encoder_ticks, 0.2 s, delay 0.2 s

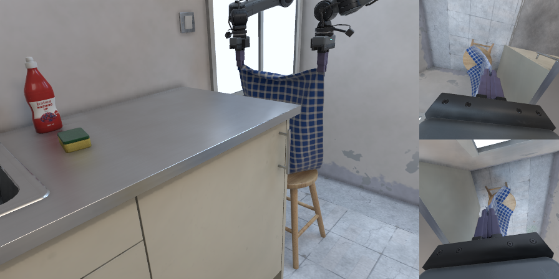R joints 19 5 -32 69 -64 -74 -41, 420 -64 992, 0 0 -100, -72 -70 0, 3. L joints -45 20 -10 119 -20 -70 -4, 134 227 994, 0 0 -100, 71 71 -1, 3. Torso joints 756. Base. Camera 575 1389 1203, 1 -93 -38, -100 1 -7
2266,2109,1679,2834,1318,1207,1580,3,1536,2279,1930,3403,1818,1252,2001,3,756,0,0,2048

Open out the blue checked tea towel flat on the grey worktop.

2267,2108,1679,2832,1318,1206,1579,5,1535,2277,1933,3404,1815,1251,2000,6,756,80,79,2048
